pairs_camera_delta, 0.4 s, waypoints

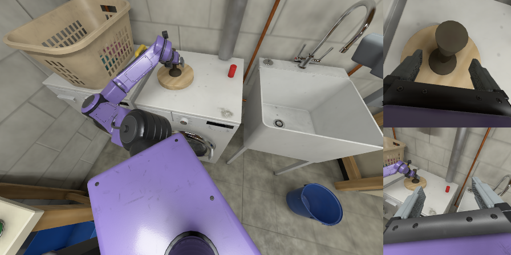R 250 -106 132, -14 -76 63, 90 -36 -23, 94. L -100 -363 723, 11 -21 97, 99 14 -8, 94. Camera 554, 0 -50 -86

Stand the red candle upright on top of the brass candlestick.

R: position x=+0 y=+0 z=+0 | L: position x=+73 y=+43 z=-38 rotation rx=+0.2 ry=+2.4 rz=+4.1
